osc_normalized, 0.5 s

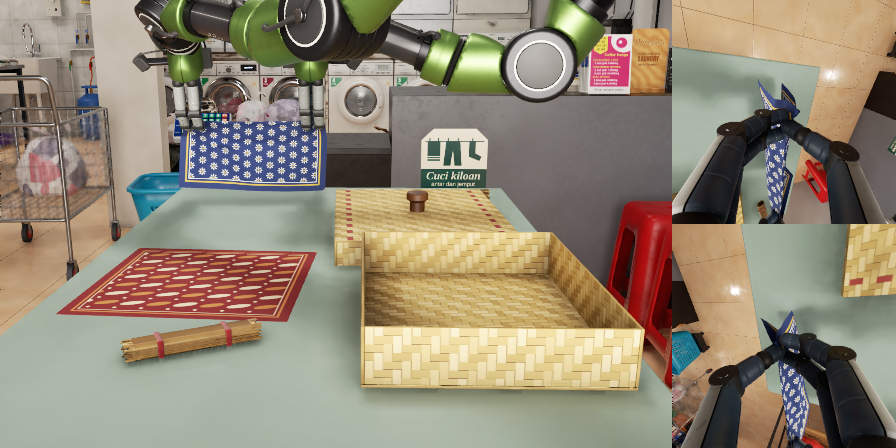R 642 -59 941, 21 -26 -94, -61 72 -34, 0, tips 0 -7 143, 12 5 143, -12 2 147. L 798 74 941, 22 -26 -94, 60 -72 34, 0, tips 0 6 142, 12 -3 145, -12 -6 144. Base. Camera -214 871 1088, 63 -73 -25, -76 -65 -1

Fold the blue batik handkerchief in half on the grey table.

[0.000, 0.000, 0.000, 0.000, 0.000, 0.000, 1.00, 0.000, 0.006, -0.004, 0.000, 0.000, 0.000, 0.000, 0.000, 0.000, 0.000, 0.000, 0.000, 0.000, 0.000, 0.000, 0.99, 0.000, 0.000, 0.000, 0.000, 0.000, 0.000, 0.000, 0.000, 0.000, 0.000, 0.000, 0.000]
